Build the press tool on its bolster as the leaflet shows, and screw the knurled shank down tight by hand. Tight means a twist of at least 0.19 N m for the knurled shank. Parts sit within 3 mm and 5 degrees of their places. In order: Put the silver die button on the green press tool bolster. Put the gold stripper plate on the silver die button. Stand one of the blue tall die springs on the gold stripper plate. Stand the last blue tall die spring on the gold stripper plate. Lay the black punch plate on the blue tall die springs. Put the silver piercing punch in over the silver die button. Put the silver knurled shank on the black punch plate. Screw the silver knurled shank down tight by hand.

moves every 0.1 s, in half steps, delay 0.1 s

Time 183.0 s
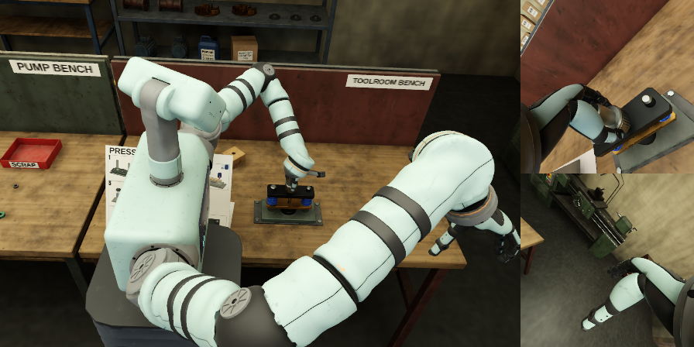C541 R582615341500600500600500500081t513490603i518589604m503590605e502599301 L537730498500600500510500401038t512488604i518437606m503438605e506644524

hold
Lt501493499i499506499m501503499
Lt500499500i500500501m500500501
Lt500501500i500499500m500499500
L499496498t500502500i500499500m500499500
Lt500502500i500498499m500498499
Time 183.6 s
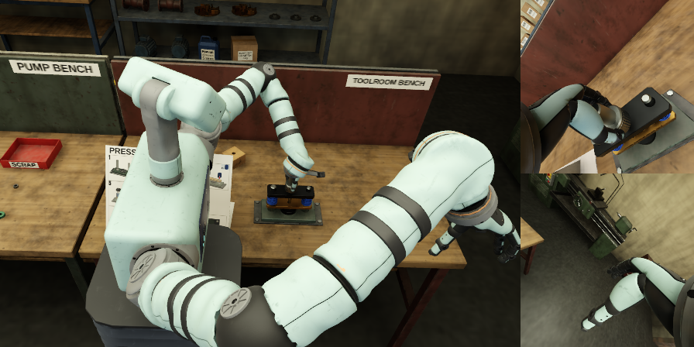C541 R582615341500600500600500500081t513490603i518589604m503590605e502599301 L537730498500600500510500401041t512489604i518435606m503437606e506644524

Lt500503500i500498500m500498500
Lt500506500i500492500m500490500
Lt500503500i500493500m500492500
hold
hold
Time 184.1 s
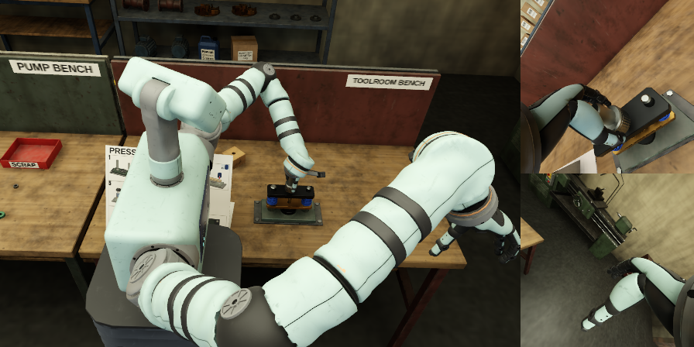C541 R582615341500600500600500500081t513490603i518589604m503590605e502599301 L537730498500600500510500401053t512494604i518429606m503429605e506644524

L497498499500492500500
L497498499500478500500
L497498499500462500500
L497496499502446499500
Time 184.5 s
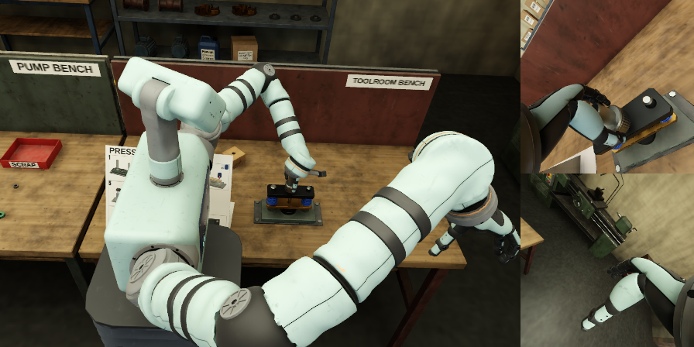C541 R582615341500600500600500500081t513490603i518589604m503590605e502599301 L537730498500600500518500402055t512494604i518427606m503427605e507645524

L497496499500436500500
L497498499500434500500
L497498499500434500500
L497496499499434498500
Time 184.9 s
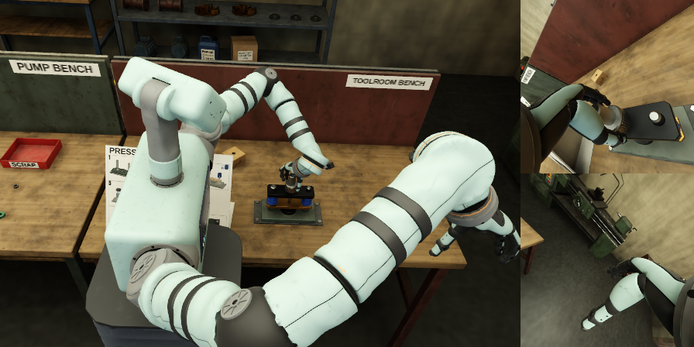C541 R582615341500600500600500500081t513490603i518589604m503590605e502599301 L536730498500600501560501420055t512494604i518427606m503427605e509648523

L497496499500434500500
L497498499500434500500
L497498499500434500500
L497498499500434500500
